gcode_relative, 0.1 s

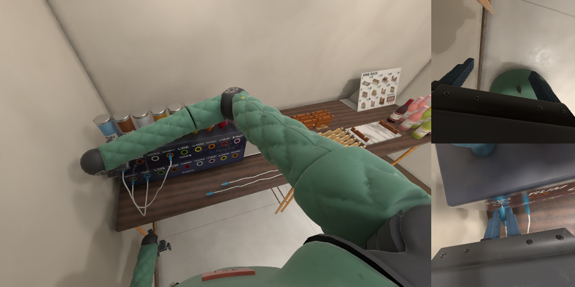R 665 259 1003, 50 0 -86, 1 -100 1, 13. L 439 243 429, 0 0 -100, 0 -100 0, 110. Base. Camera 136 -20 1615, 66 -19 -72, -28 -96 0

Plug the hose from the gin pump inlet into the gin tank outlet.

T1 G91 G1 X1.4 Y0.2 Z0.0 A0.0 B0.0 C0.0 S0.0
